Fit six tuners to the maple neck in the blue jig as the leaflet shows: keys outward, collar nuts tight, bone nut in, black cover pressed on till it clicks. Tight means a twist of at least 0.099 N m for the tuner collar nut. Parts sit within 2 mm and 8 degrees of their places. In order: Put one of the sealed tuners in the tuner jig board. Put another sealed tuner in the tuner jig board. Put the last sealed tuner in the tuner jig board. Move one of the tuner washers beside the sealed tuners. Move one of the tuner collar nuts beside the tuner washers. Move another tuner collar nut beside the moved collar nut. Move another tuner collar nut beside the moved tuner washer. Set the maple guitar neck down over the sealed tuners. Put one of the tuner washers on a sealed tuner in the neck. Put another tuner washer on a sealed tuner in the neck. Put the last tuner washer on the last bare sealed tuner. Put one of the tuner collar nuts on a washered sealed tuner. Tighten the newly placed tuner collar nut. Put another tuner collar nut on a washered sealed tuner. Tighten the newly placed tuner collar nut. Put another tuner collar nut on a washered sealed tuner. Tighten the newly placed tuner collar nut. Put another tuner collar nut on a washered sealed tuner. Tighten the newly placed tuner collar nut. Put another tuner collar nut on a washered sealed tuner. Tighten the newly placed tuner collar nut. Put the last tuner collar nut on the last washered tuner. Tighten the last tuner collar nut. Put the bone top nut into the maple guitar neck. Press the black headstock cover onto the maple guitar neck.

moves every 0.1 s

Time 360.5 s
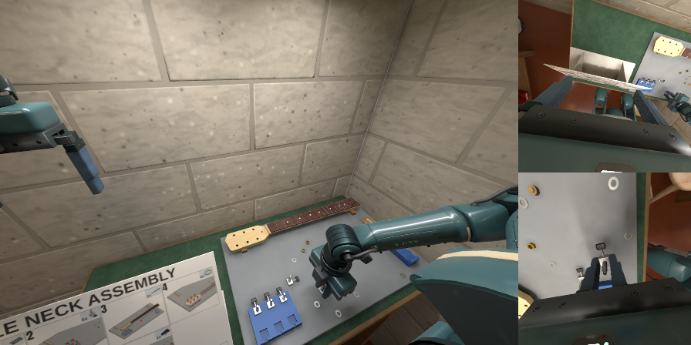C532 R545637310500600500532500405019e612552300 L420544300500600500593500537110e380512241 E478532

R464482481500539500500e477506527
R460487479499544500500
R457492478499547499500
R457496477499548499500
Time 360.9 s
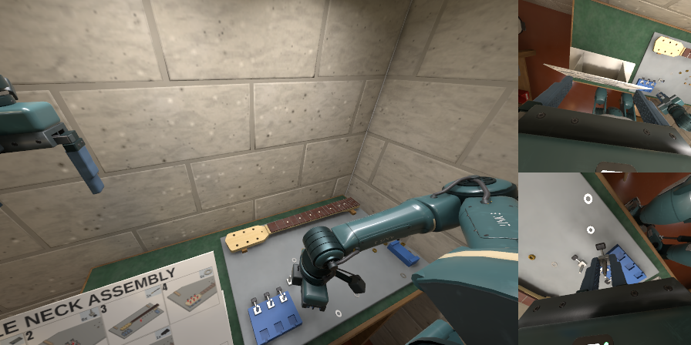C532 R528631302500600500473500404019e599557312 L420544300500600500593500537110e380512241 E478532

R457501477499548500500e450524528
R457506477499548501500
R462511480500543500500
R467514484500536500500
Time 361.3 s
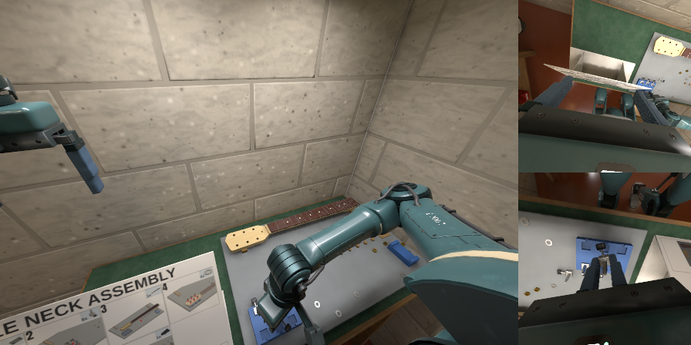C532 R510633293500600500420500440019e579569321 L420544300500600500593500537110e380512241 E478532

R475516488500527500500
R484517492500517501500
R492515496500509501500
R498512498
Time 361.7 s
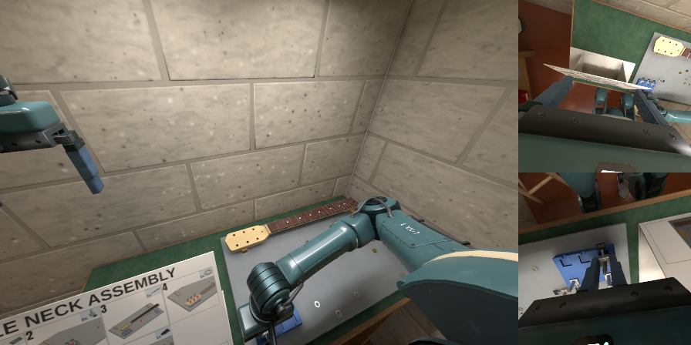C532 R503640289500600500406500465019e570577321 L421544300500600500593500537110e380512241 E478532

R500506500500501500500
R500502500
hold
hold
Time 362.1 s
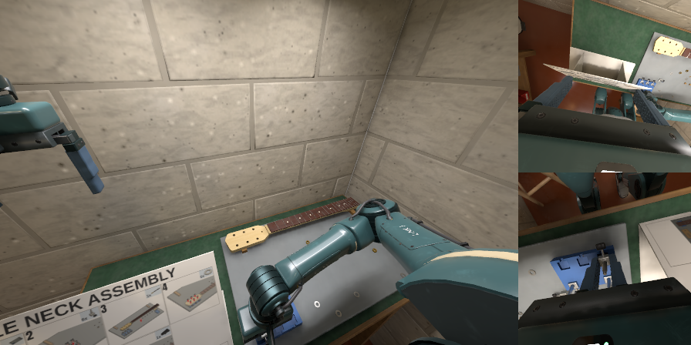C532 R503642289500600500406500466019e570578320 L420544300500600500593500537110e380512241 E478532

R500500500499500500500
R500502499496500502500
R501503499493500503500
R502504500491500504500
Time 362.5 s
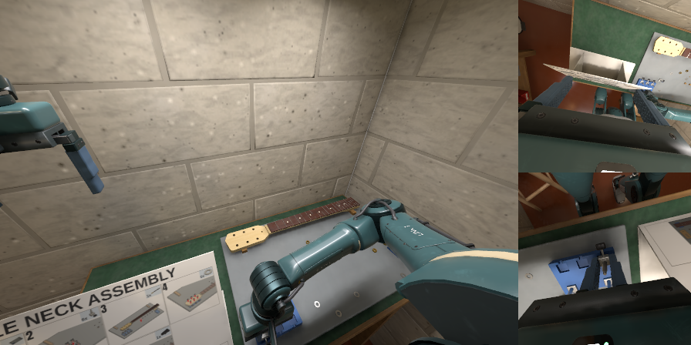C532 R503643289497600494406495466019e573578320 L421544300500600500593500537110e380512241 E478532

R501503500491500504500
R500502501493500503500
R501501501
R501501502
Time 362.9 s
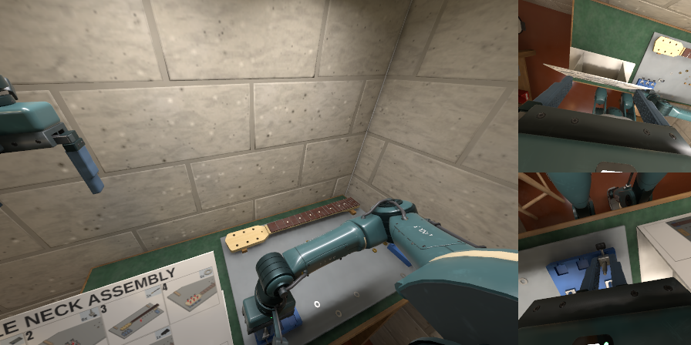C532 R503644289494599486406489467019e577577318 L420544300500600500593500537110e380512241 E478532

R501500502502500500500e498497502
R501501501505500498500
R500501501508500496500
R500502500509500496500
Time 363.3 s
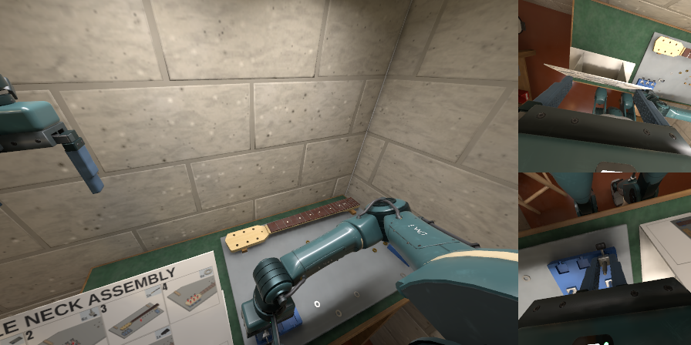C532 R503644290497600493406495466019e575577320 L420544300500600500593500537110e380512241 E478532

R500502500508500497500
R500503500506500498500
R500504499
hold
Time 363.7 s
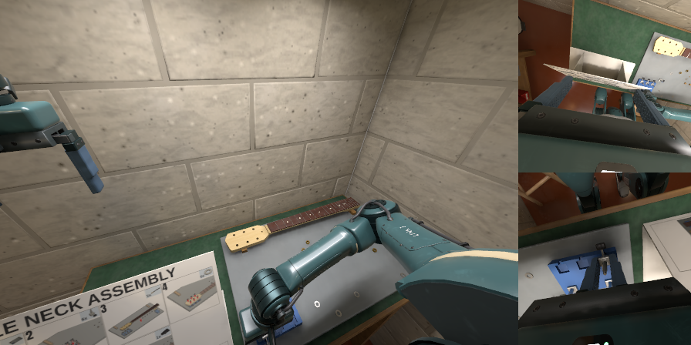C532 R503645290500600501406500466019e571579320 L420544300500600500593500537110e380512241 E478532

hold
R500500500500500500500
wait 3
R500500500500500500515
R500500500500500500507
hold
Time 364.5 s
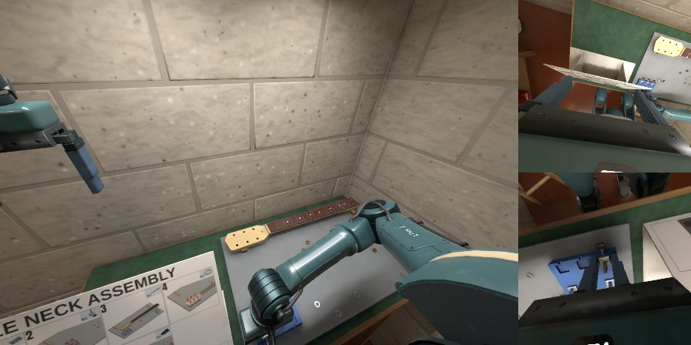C532 R503645290500600501406500466026e570579320 L420544300500600500593500537110e380512241 E478532

hold
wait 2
R500495500
R500489499499500500500
R500480500
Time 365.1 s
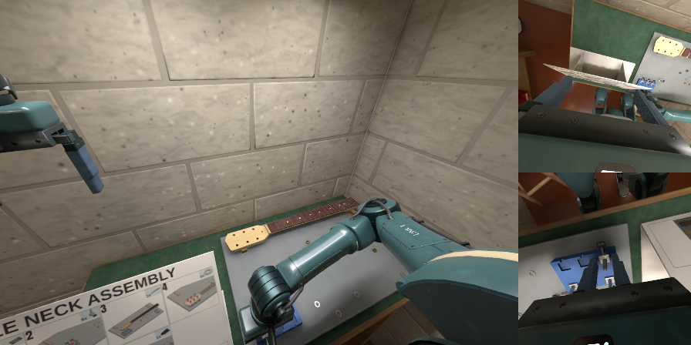C532 R503642289500600500406500466026e570578320 L420544300500600500593500537110e380512241 E478532

R501473501500499500508
R504475505500492500500
R508482512500484500500
R513489520500473500500
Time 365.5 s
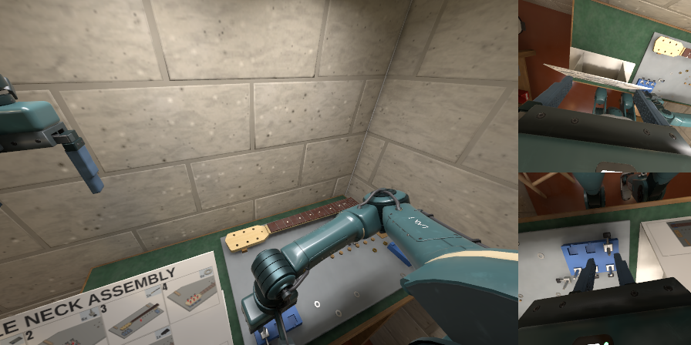C532 R505632293500600500412500452034e573572322 L421544300500600500593500537110e380512241 E478532

R516492525501465500500
R519495530501458500500
R521498532501454500500
R522501533500453500500e527477492
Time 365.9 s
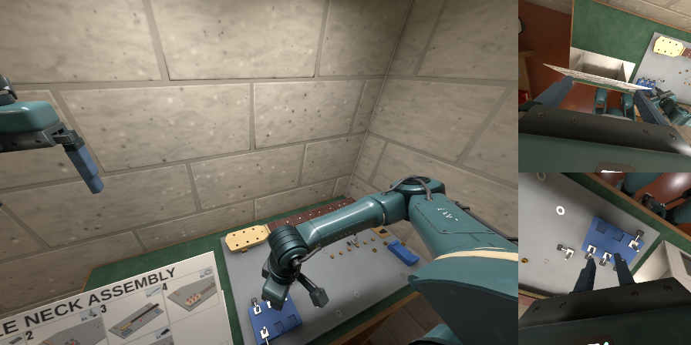C532 R514630305500600500456500410034e584562321 L420544300500600500593500537110e380512241 E478532

R522503533501453499500
R520505532501455500500
R518508529501459500500
R515511524500467500500
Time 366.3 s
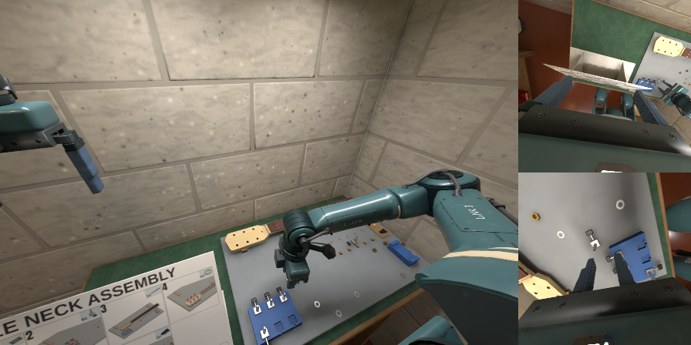C532 R522633318500600500516500401034e593556317 L421544300500600500593500537110e380512241 E478532

R510512516500476500500
R506511509500486500500
R503509504501494500500
R501505501
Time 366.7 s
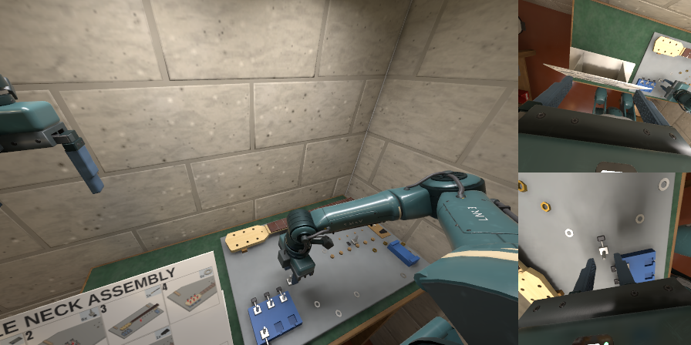C532 R525637321500600500533500405034e595556316 L420544300500600500593500537110e380512241 E478532

hold
R499500500500500500500
hold
R500500500500500500493
R500504500
R501508500
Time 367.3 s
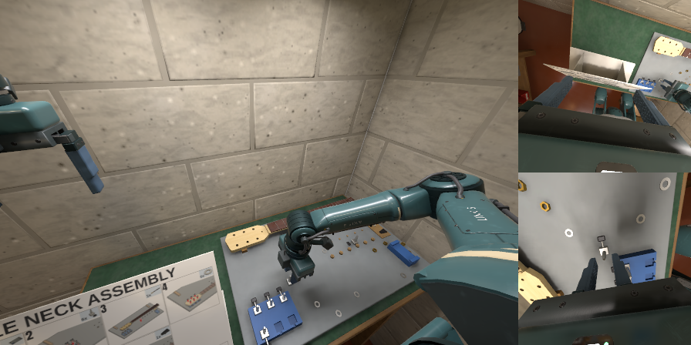C532 R525638321500600500533500405027e594557316 L420544300500600500593500537110e380512241 E478532

R501512501
R501515501
R500517501
R500516501
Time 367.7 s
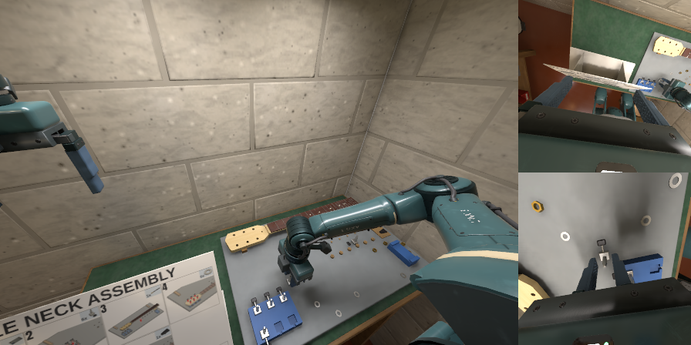C532 R525644321500600500533500405027e593559316 L420544300500600500593500537110e380512241 E478532

R500512500
R500508500e497500502
R500504500
hold
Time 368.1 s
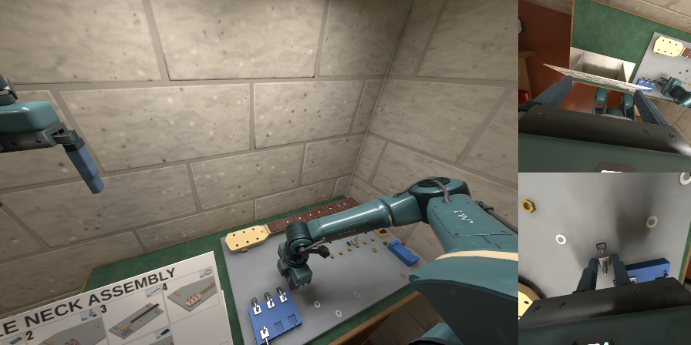C532 R525648321500600500533500405027e592560317 L420544300500600500593500537110e380512241 E478532

hold
R500500500500500500482
hold
hold
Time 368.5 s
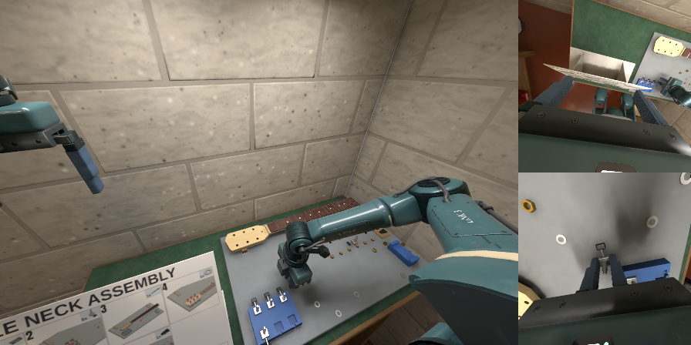C532 R525648321500600500533500405019e592560317 L420544300500600500593500537110e380512241 E478532

hold
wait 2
R500494500
R500486499
R499475497500505500500
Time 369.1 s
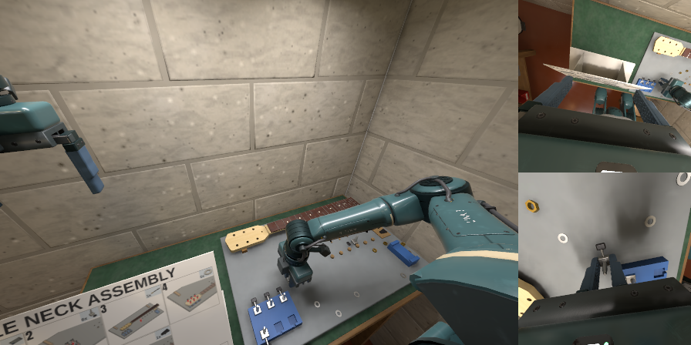C532 R525645321500600500533500405019e593559316 L420544300500600500593500537110e380512241 E478532

R497468493500511500500
R494464486500522500500
R492467478499533499500
R489473472499543499500
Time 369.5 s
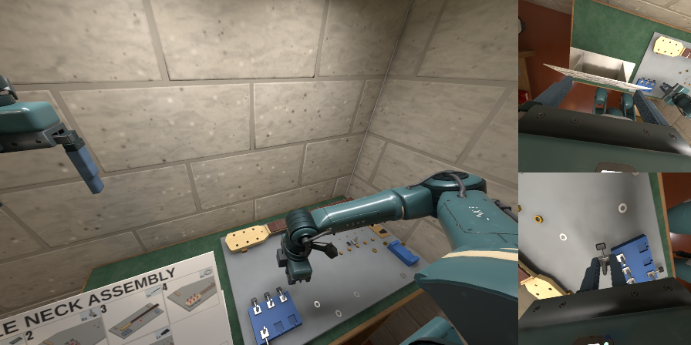C532 R522631316500600500503500400019e594556316 L420544300500600500593500537110e380512241 E478532

R486480468499549500500e488502508
R486488466499552500500e484506509
R486495467499552500500e481512509
R487502469499549500500e479519507
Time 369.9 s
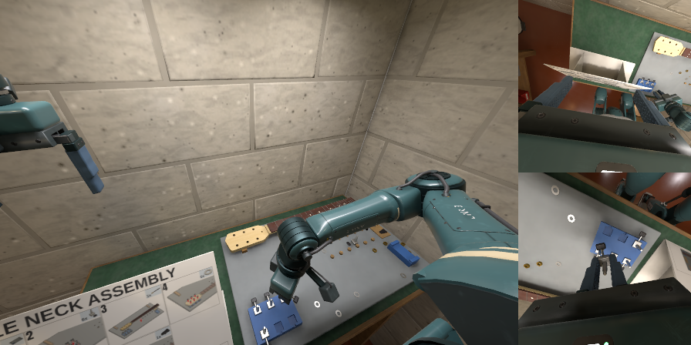C532 R517626302500600500437500423019e588559319 L421544300500600500593500537110e380512241 E478532

R488509472499544500500e480520506
R491516479499534500500
R494523485499523500500
R497527493500512500500
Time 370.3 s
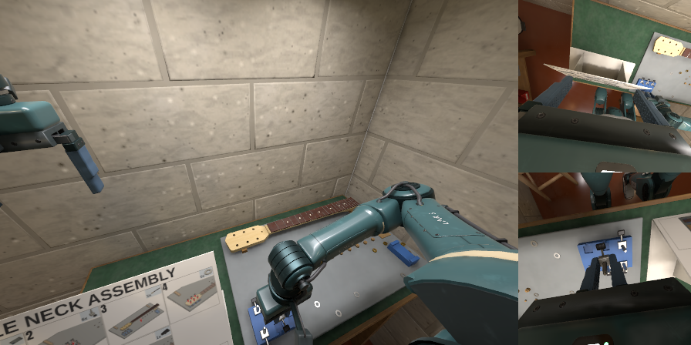C532 R513632293500600500407500463019e581568321 L421544300500600500593500537110e380512241 E478532

R499527497
R500522500
R500515500
R500508500
